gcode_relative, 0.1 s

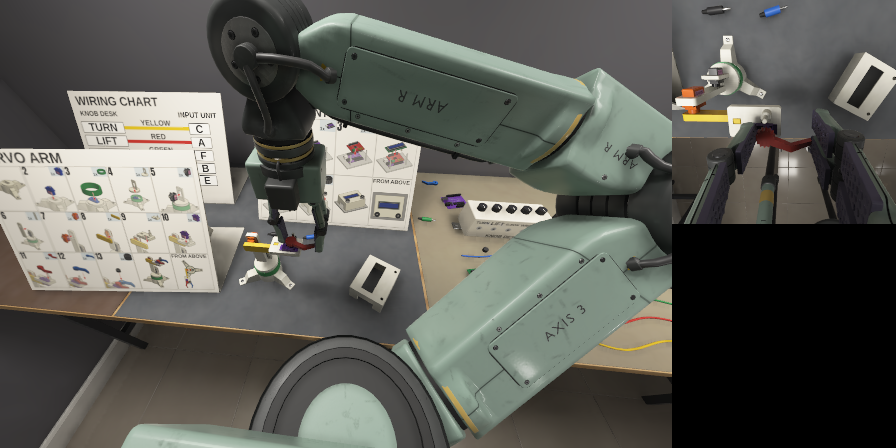R 461 89 194, 0 1 -100, 1 -100 -1, 50. Base. Camera 234 8 479, 66 7 -75, 10 -99 0

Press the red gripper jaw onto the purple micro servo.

G91 G1 X-0.5 Y0.0 Z-1.3 A0.0 B0.0 C0.0 S40.9
